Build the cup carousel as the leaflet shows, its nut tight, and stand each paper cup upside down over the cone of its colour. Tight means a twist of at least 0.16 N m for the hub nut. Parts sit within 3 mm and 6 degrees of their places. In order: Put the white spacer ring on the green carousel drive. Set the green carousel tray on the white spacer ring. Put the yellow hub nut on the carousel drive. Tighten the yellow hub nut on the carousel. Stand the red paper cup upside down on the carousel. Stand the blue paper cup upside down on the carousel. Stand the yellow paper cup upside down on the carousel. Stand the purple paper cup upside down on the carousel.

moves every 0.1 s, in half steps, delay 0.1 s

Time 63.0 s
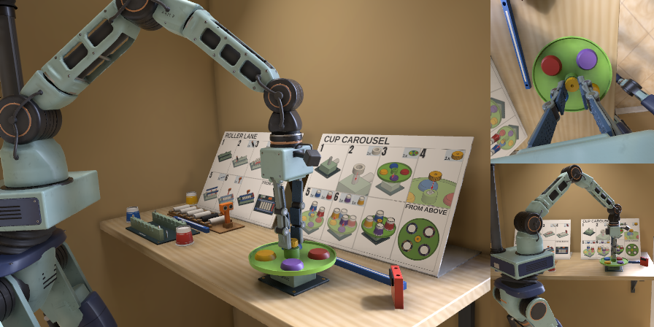C508 R518568460500600500428500430026e450447483

R500500500500530500500
R500500500500524500500
hold
hold
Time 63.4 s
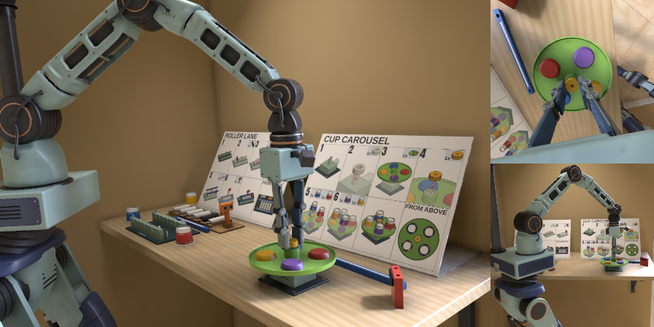C508 R518568460500600501419500441026e451447484

R500500500500502500515
hold
hold
hold
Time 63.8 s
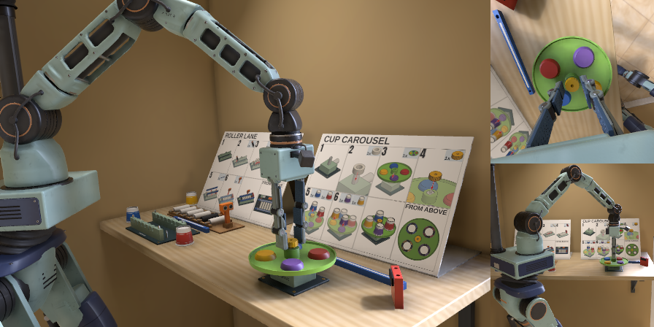C508 R518568460500600501419500442041e451447484

hold
hold
R500474500
R497448505500498500516
R474444528500496500500
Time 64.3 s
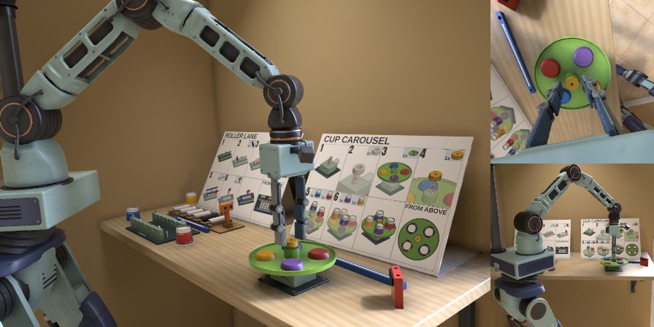C508 R517562460500600501419500441043e448444485

R449458555500494500500
R435480573500492500500
R426498583500492502500
R423508585498492502500
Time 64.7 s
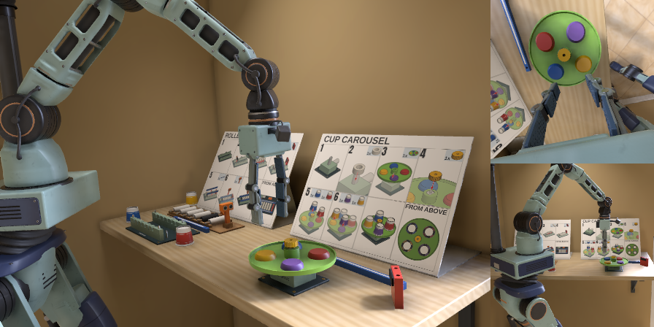C508 R504557475501600501422501437057e437433492

R421510587500492502500
R423508585500490502500
R421508585500490502500
R423508585500492500500
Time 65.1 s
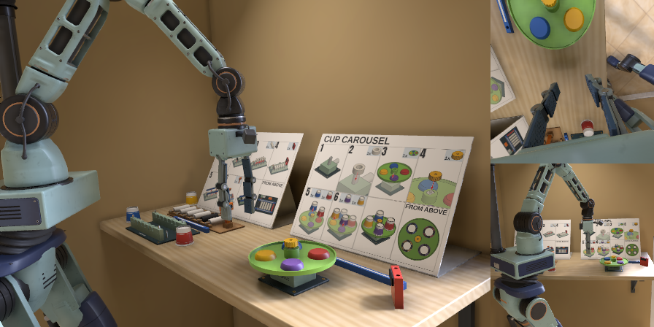C508 R487559494500600500427500432057e427426500

R421508585500492500500
R421508585500490502500
R424508583500492502500
R425512585500492502500
